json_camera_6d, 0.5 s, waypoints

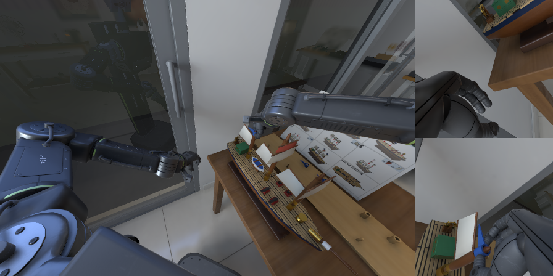R 180 -14 518, 2 71 70, 11 -70 71, 4, tips 15 26 91, 16 47 92, 5 38 54, -8 35 48, -18 34 44. L -58 129 634, 9 61 79, -50 71 -49, 21, tips 13 -23 105, 19 -57 105, 5 -56 105, -8 -34 55, -18 -32 50. Base. Camera 1316, 0 -72 -69
{"right": {"position": [0.180, -0.014, 0.518], "rotation": [-0.993, -0.068, 0.093, 0.115, -0.697, 0.708], "gripper": 0.004, "thumb": [0.015, 0.026, 0.091], "index": [0.016, 0.047, 0.092], "middle": [0.005, 0.038, 0.054], "ring": [-0.008, 0.035, 0.048], "little": [-0.018, 0.034, 0.044]}, "left": {"position": [-0.058, 0.129, 0.634], "rotation": [0.859, 0.352, -0.371, -0.503, 0.712, -0.490], "gripper": 0.021, "thumb": [0.013, -0.023, 0.105], "index": [0.019, -0.057, 0.105], "middle": [0.005, -0.056, 0.105], "ring": [-0.008, -0.034, 0.055], "little": [-0.018, -0.032, 0.050]}, "base": [0.000, 0.000, 0.000]}

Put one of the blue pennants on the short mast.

{"right": {"position": [0.181, -0.013, 0.519], "rotation": [-0.993, -0.069, 0.093, 0.115, -0.697, 0.708], "gripper": 0.000, "thumb": [0.015, 0.027, 0.091], "index": [0.016, 0.045, 0.091], "middle": [0.005, 0.038, 0.054], "ring": [-0.008, 0.034, 0.049], "little": [-0.018, 0.034, 0.044]}, "left": {"position": [-0.065, 0.140, 0.633], "rotation": [0.864, 0.352, -0.361, -0.497, 0.712, -0.496], "gripper": 0.021, "thumb": [0.012, -0.023, 0.104], "index": [0.019, -0.057, 0.105], "middle": [0.005, -0.056, 0.105], "ring": [-0.008, -0.034, 0.056], "little": [-0.017, -0.032, 0.050]}, "base": [0.000, 0.000, 0.000]}
